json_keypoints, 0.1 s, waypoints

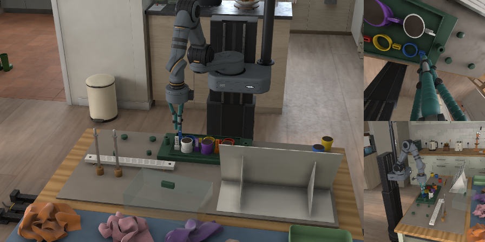R 414 -191 103, 0 0 -100, 87 -49 -1, 6. Base. Camera 2207 186 1141, -86 -17 -48, -19 98 -2
{"arm": {"points": [414.2, -191.5, 223.0, 402.5, -184.7, 103.1, 424.8, -197.3, 102.9]}, "base": [0.0, 0.0, 0.000]}

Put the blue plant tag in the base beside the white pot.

{"arm": {"points": [414.1, -190.8, 221.0, 402.5, -183.6, 101.1, 425.3, -196.5, 100.9]}, "base": [-0.2, 0.3, 0.000]}
